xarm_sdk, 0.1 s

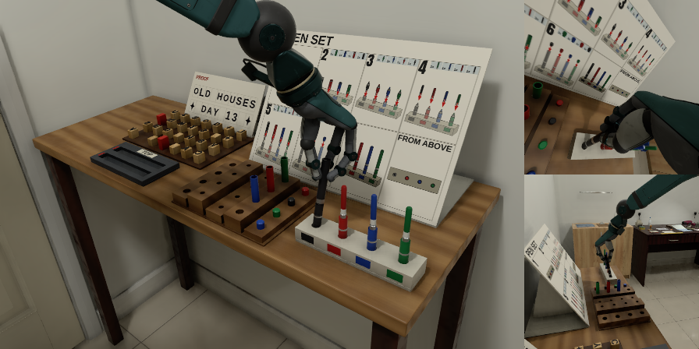R 678 -193 919, -17 -6 -98, 97 -16 -15, 2, tips 15 36 124, 24 50 125, 5 55 124. Camera 323 -692 1257, 39 78 -48, 88 -48 -7
arm.set_servo_cartesian([678.5, -193.4, 918.8, -171.1, 5.1, 81.3])
arm.set_gripper_position(17)
arm.move_thumb(15.0, 35.7, 123.9)
arm.move_index(24.4, 50.2, 125.1)
arm.move_middle(5.3, 54.9, 124.3)

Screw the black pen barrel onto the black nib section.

arm.set_servo_cartesian([680.3, -204.1, 918.4, -170.3, 1.0, 72.3])
arm.set_gripper_position(0)
arm.move_thumb(15.9, 49.9, 119.4)
arm.move_index(23.7, 48.6, 124.7)
arm.move_middle(6.0, 49.8, 122.1)
